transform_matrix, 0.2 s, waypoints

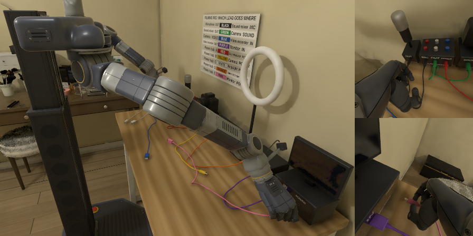R 573 -550 27, 30 2 -95, 7 -100 0, 1, tips 17 34 106, 19 56 108, 7 45 63, -10 43 56, -22 42 51. L 447 343 101, 11 -29 -95, -76 -64 11, 9, tips 17 -29 107, 18 -64 108, 6 -44 74, -10 -40 66, -21 -39 59. Base. Camera 131 -900 567, 27 87 -43, 96 -29 0
right matrix: 0.952 0.074 0.296 0.573 0.072 -0.997 0.018 -0.550 0.297 0.004 -0.955 0.027; gripper: 0.001; thumb: 0.017 0.034 0.106; index: 0.019 0.056 0.108; middle: 0.007 0.045 0.063; ring: -0.010 0.043 0.056; little: -0.022 0.042 0.051
left matrix: 0.641 -0.760 0.109 0.447 -0.711 -0.641 -0.291 0.343 0.291 0.109 -0.951 0.101; gripper: 0.009; thumb: 0.017 -0.029 0.107; index: 0.018 -0.064 0.108; middle: 0.006 -0.044 0.074; ring: -0.010 -0.040 0.066; little: -0.021 -0.039 0.059
base: 0.000 0.000 0.000

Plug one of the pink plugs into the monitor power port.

right matrix: 0.952 0.083 0.294 0.577 0.080 -0.997 0.021 -0.548 0.295 0.003 -0.956 0.025; gripper: 0.000; thumb: 0.018 0.039 0.104; index: 0.019 0.051 0.105; middle: 0.007 0.044 0.063; little: -0.021 0.042 0.051
left matrix: 0.641 -0.760 0.109 0.447 -0.710 -0.641 -0.291 0.343 0.291 0.109 -0.951 0.101; gripper: 0.010; thumb: 0.017 -0.030 0.107; middle: 0.006 -0.043 0.074; ring: -0.010 -0.040 0.065
